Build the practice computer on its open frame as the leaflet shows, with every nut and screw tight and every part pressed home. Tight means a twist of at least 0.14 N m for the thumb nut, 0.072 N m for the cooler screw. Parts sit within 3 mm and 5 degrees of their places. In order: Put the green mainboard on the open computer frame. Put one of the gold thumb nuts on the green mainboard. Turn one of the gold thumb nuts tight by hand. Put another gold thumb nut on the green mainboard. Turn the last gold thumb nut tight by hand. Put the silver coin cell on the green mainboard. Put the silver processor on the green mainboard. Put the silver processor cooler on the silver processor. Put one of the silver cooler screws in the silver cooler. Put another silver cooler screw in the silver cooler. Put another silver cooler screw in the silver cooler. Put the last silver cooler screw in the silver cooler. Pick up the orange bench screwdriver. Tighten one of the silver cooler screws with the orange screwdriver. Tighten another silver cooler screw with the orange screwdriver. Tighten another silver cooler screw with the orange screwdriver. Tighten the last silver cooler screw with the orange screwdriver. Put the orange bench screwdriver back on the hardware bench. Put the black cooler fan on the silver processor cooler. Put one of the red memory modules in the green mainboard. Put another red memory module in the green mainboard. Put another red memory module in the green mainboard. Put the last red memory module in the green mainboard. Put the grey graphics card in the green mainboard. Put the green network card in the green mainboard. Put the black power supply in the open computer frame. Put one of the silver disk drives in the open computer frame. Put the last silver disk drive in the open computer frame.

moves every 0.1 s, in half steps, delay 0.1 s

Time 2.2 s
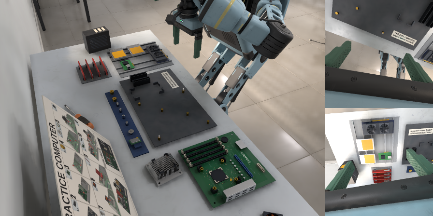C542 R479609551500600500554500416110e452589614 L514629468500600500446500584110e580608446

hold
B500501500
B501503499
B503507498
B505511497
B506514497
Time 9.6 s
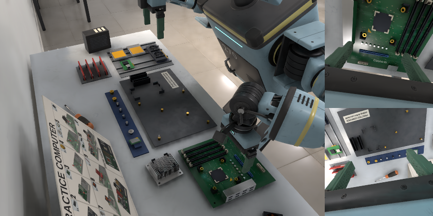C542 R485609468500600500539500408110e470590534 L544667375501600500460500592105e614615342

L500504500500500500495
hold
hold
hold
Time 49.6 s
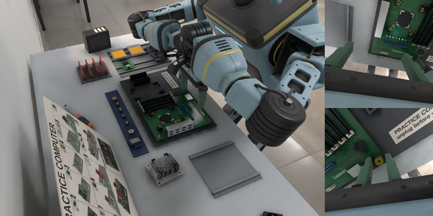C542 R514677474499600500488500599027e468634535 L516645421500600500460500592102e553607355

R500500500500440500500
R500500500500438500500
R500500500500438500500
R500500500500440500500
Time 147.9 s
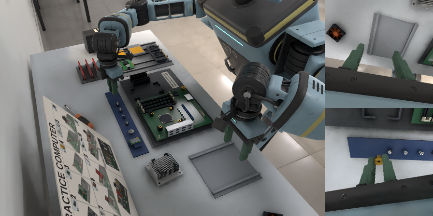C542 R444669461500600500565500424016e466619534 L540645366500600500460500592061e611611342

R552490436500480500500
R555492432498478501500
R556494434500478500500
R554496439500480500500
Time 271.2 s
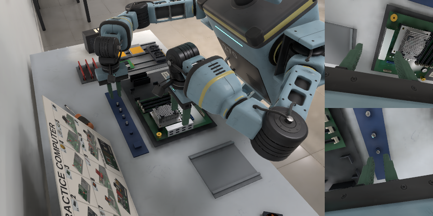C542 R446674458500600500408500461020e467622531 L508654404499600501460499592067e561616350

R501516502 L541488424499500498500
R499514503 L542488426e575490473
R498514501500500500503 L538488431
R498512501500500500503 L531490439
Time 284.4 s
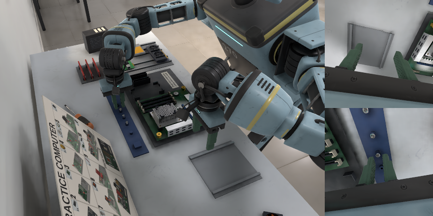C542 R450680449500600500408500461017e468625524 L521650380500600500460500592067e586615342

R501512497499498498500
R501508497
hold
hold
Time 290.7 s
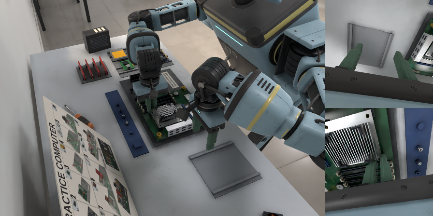C542 R482674436500600500408500460008e471624513 L521650379500600500460500592067e586615342

R499502498
R500504500
hold
R498504501
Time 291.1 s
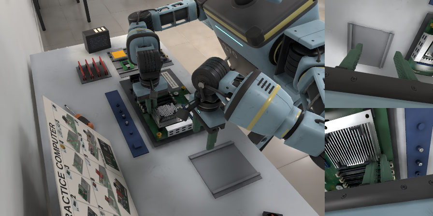C542 R482674436500600500408500460008e471624512 L521650379500600500460500592067e586615342

hold
R500502500
R499502498
R497504499
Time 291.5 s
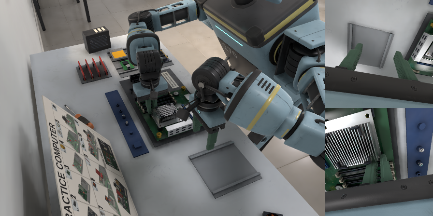C542 R482675436500600500408500460008e471625512 L521650380500600500460500592067e586615342

R500500500
R498500501500500500504
hold
hold
hold
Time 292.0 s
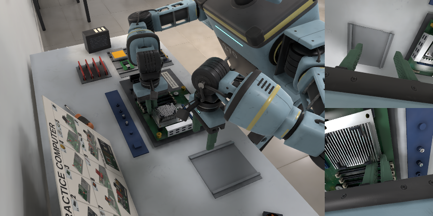C542 R482675436500600500408500460009e471625513 L521650379500600500460500592067e586615342

hold
R497500499500502500514
R497500499498502501506
hold
hold
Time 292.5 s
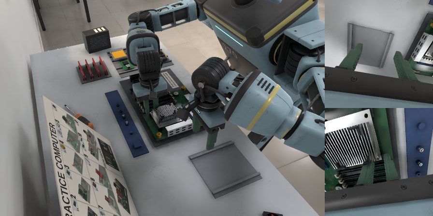C542 R482675436500600499408500461015e471625513 L521650380500600500460500592067e586615342

hold
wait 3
R500494500
R500486500
R503476501
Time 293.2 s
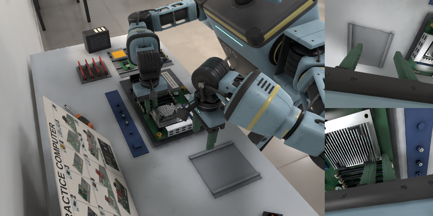C542 R482674436500600499408500461015e471624513 L521650379500600500460500592067e586615342

R503468501
R496460500
R488456500502500499504
R472466500
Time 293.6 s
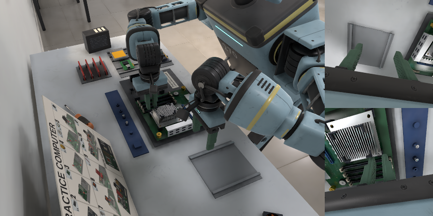C542 R481666436500600499408500461016e471619513 L521650380500600500460500592067e586615342

R456482501
R440496501
R431504502501500502500
R427508502
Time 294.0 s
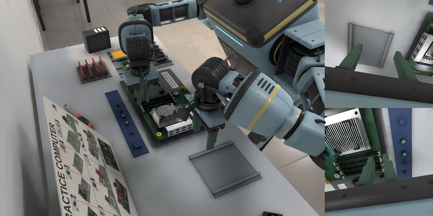C542 R471663437501600500408500461019e471618513 L521650380500600500460500592067e586615342

R430508500
R443518502
R459532501
R477544500
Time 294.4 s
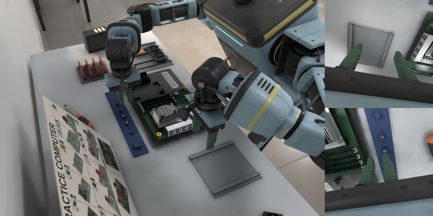C542 R457666437500600500408500460019e471619512 L521650379500600500460500592067e586615342

R490546499
R497544499
R500538500
R500526500
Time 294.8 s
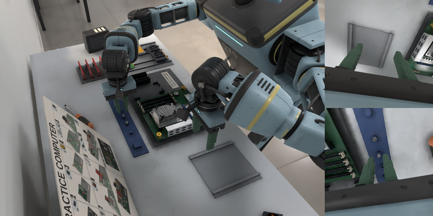C542 R455676437500600500408500461019e471623512 L521650379500600500460500592067e586615342

R502516499
hold
R500502500
hold
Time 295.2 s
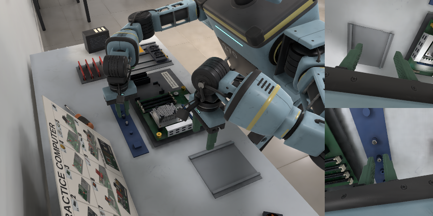C542 R455679437500600500408500460019e472624512 L521650379500600500460500592067e586615342

hold
R500502500
R501506502500500500503
R501510502
R501512502499500498497
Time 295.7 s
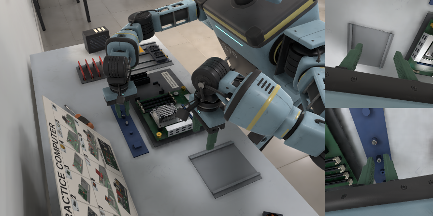C542 R455680437500600500408500460022e471625513 L521650379500600500460500592067e586615342

R500512500
R500508500
R502504499
hold
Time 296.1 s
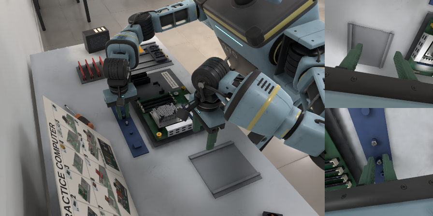C542 R455682437501600500408500460017e472626513 L521650379500600500460500592067e586615342

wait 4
R500500500500500500495
hold
R500500500500500500496
hold
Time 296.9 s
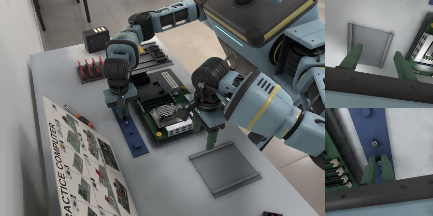C542 R455682437500600500408500460009e472626513 L521650379500600500460500592067e586615342

R500500500500500500497
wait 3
R498494501
R498486501
R500476500
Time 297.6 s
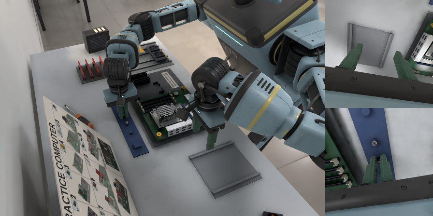C542 R455681438500600500408500460008e471625513 L521650379500600500460500592067e586615342

R500468500
R500456500
R502446499
R503440498
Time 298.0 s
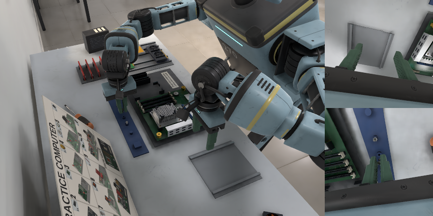C542 R455671437500600500408500460008e471621513 L521650380500600500460500592067e586615342

R508440498
R523454495
R540470490
R556484485
